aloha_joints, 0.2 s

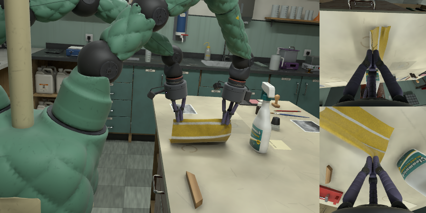R joints 58 25 6 90 -7 45 65, 324 -634 121, 6 10 -99, 87 -50 0, 4. L joints -63 71 12 60 -13 43 11, 331 -452 121, 9 -20 -97, 87 49 -2, 4. Torso joints 354. Camera -775 -280 498, 95 -8 -29, -6 -100 7
[-1.102, 1.235, 0.204, 1.045, -0.221, 0.753, 0.199, 0.04, 1.012, 0.432, 0.110, 1.573, -0.114, 0.783, 1.141, 0.04, 0.354]

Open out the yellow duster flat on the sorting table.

[-1.136, 1.172, 0.202, 1.124, -0.191, 0.734, 0.208, 0.00, 1.036, 0.363, 0.112, 1.628, -0.131, 0.790, 1.130, 0.01, 0.360]
